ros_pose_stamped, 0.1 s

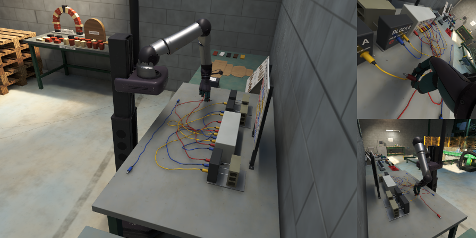R 402 263 71, 1 0 -100, 7 -100 0, 8, tips 14 33 124, 23 57 126, 7 54 125, -10 43 56, -22 42 51. Base. Camera 379 -1368 855, -9 86 -51, 99 13 5
pose: {position: {x: 0.4021, y: 0.2634, z: 0.0708}, orientation: {x: 0.999, y: 0.036, z: 0.003, w: 0.000}}
gripper: {position: 0.0078}
thumb: {thumb_x: 0.0144, thumb_y: 0.0329, thumb_z: 0.1241}
index: {index_x: 0.0233, index_y: 0.0570, index_z: 0.1256}
middle: {middle_x: 0.0066, middle_y: 0.0543, middle_z: 0.1248}
ring: {ring_x: -0.0098, ring_y: 0.0432, ring_z: 0.0556}
little: {little_x: -0.0219, little_y: 0.0416, little_z: 0.0507}
base: {forward: 0.0000, left: 0.0000, turn_left: 0.000}

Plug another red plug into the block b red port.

pose: {position: {x: 0.4135, y: 0.2155, z: 0.0680}, orientation: {x: 0.999, y: -0.043, z: 0.000, w: 0.001}}
gripper: {position: 0.0000}
thumb: {thumb_x: 0.0166, thumb_y: 0.0507, thumb_z: 0.1179}
index: {index_x: 0.0217, index_y: 0.0479, index_z: 0.1224}
middle: {middle_x: 0.0055, middle_y: 0.0470, middle_z: 0.1211}
ring: {ring_x: -0.0099, ring_y: 0.0434, ring_z: 0.0555}
little: {little_x: -0.0212, little_y: 0.0408, little_z: 0.0514}
base: {forward: 0.0001, left: 0.0000, turn_left: 0.000}
